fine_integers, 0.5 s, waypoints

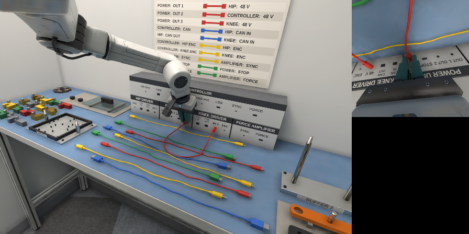R 890 84 48, 46 1 -89, -1 100 0, 12. Base. Camera 218 -197 407, 81 39 -44, 46 -89 4
89030,8431,4779,-126,26689,88,1171,0,0,0

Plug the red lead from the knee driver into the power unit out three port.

89287,8676,4858,-48,26589,-82,0,3,-2,-2
